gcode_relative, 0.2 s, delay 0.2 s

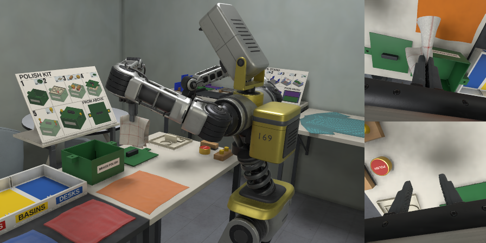R 393 -173 148, 0 1 -100, 0 100 1, 50. L 475 98 239, 0 0 -100, 1 100 0, 3. Base. Camera -426 1092 610, 54 -80 -27, -82 -57 4

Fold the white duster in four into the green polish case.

T2 G91 G1 X3.5 Y1.9 Z-0.1 A0.0 B0.0 C0.0 S0.0
